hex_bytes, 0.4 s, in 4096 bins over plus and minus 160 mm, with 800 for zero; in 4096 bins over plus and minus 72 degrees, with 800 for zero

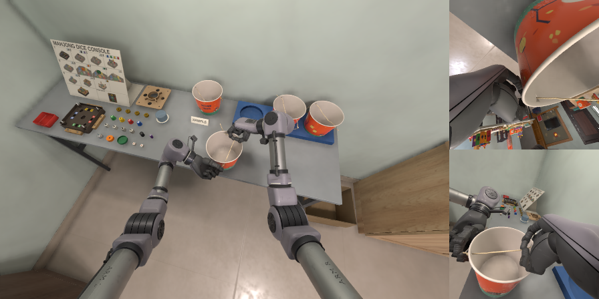R 39 636 387, -40 91 -13, -77 -25 59, 0, tips 14 42 108, 21 48 109, 5 45 62, -12 43 56, -28 40 51. L -6 684 263, 93 -17 -32, -12 -98 16, 0, tips 14 -43 108, 21 -49 109, 5 -45 63, -12 -43 56, -28 -40 51. Base. Head 0 62. Camera 1596, 0 88 47, 100 0 0

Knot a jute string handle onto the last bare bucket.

800800800800800800FFF8008008008008008008008008008008008008008008007F97D6811800800800FFF800800800800800800800800800800800800800800800800800800800800
